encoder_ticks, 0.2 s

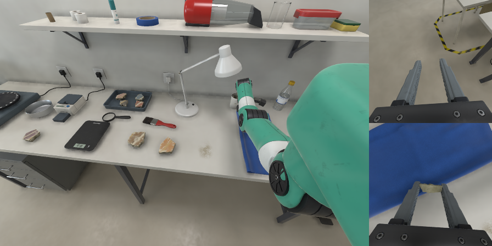R joints 93 59 40 161 109 115, -105 -666 196, -30 19 -93, 55 84 0, 43. L joints 48 69 56 159 80 22, 389 752 418, 20 74 -65, 96 -26 0, 37. Torso joints 288. Base. Head -86 45. Camera 205 -81 787, 5 -70 -71, -100 -7 0
3112,2721,2508,3879,3292,3356,43,2590,2835,2688,3860,2953,2300,37,288,0,0,2048,1069,2561

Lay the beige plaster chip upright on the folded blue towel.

3110,2719,2513,3878,3294,3356,38,2590,2837,2684,3861,2951,2301,37,288,-10,-4,2038,1069,2561
